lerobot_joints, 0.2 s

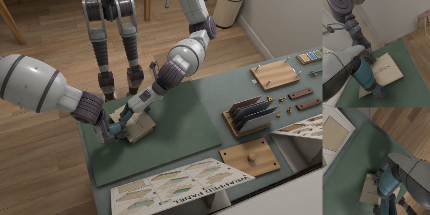R joints 103 44 -115 103 93 -52 140, 638 -85 60, -7 79 -61, 5 -61 -79, 0, tips 30 55 100, 25 62 154, 9 55 93. L joints 38 28 -38 112 55 -63 -23, 574 -31 49, 8 -19 -98, -37 91 -21, 107, tips 21 7 153, 30 -121 155, 6 -121 154. Torso joints 525. Base. Camera 1028 -133 940, -46 22 -86, 30 95 8
{"right_j1.pos": 103.3, "right_j2.pos": 44.0, "right_j3.pos": -114.9, "right_j4.pos": 102.5, "right_j5.pos": 92.5, "right_j6.pos": -51.9, "right_j7.pos": 140.4, "right_grip.pos": 0, "right_thumb_x.pos": 30.1, "right_thumb_y.pos": 54.6, "right_thumb_z.pos": 99.7, "right_index_x.pos": 25.4, "right_index_y.pos": 62.0, "right_index_z.pos": 154.3, "right_middle_x.pos": 8.6, "right_middle_y.pos": 54.7, "right_middle_z.pos": 92.8, "left_j1.pos": 37.5, "left_j2.pos": 27.8, "left_j3.pos": -37.8, "left_j4.pos": 112.1, "left_j5.pos": 55.1, "left_j6.pos": -63.5, "left_j7.pos": -23.3, "left_grip.pos": 90, "left_thumb_x.pos": 21.0, "left_thumb_y.pos": 6.7, "left_thumb_z.pos": 152.7, "left_index_x.pos": 29.5, "left_index_y.pos": -121.0, "left_index_z.pos": 155.0, "left_middle_x.pos": 5.9, "left_middle_y.pos": -121.0, "left_middle_z.pos": 154.1, "t1.pos": 525.0, "forward.pos": 0.0, "left.pos": 0.0, "turn_left.pos": 0.0}

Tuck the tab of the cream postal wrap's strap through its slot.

{"right_j1.pos": 103.5, "right_j2.pos": 44.4, "right_j3.pos": -114.6, "right_j4.pos": 102.6, "right_j5.pos": 93.0, "right_j6.pos": -52.4, "right_j7.pos": 138.9, "right_grip.pos": 0, "right_thumb_x.pos": 30.1, "right_thumb_y.pos": 55.1, "right_thumb_z.pos": 99.4, "right_index_x.pos": 22.6, "right_index_y.pos": 76.0, "right_index_z.pos": 157.0, "right_middle_x.pos": 8.6, "right_middle_y.pos": 54.7, "right_middle_z.pos": 92.7, "left_j1.pos": 38.0, "left_j2.pos": 27.5, "left_j3.pos": -38.1, "left_j4.pos": 111.8, "left_j5.pos": 54.8, "left_j6.pos": -64.2, "left_j7.pos": -22.8, "left_grip.pos": 88, "left_thumb_x.pos": 21.1, "left_thumb_y.pos": 4.9, "left_thumb_z.pos": 153.0, "left_index_x.pos": 29.5, "left_index_y.pos": -120.4, "left_index_z.pos": 155.0, "left_middle_x.pos": 5.8, "left_middle_y.pos": -120.9, "left_middle_z.pos": 154.6, "t1.pos": 524.6, "forward.pos": 0.0, "left.pos": -0.2, "turn_left.pos": 0.0}
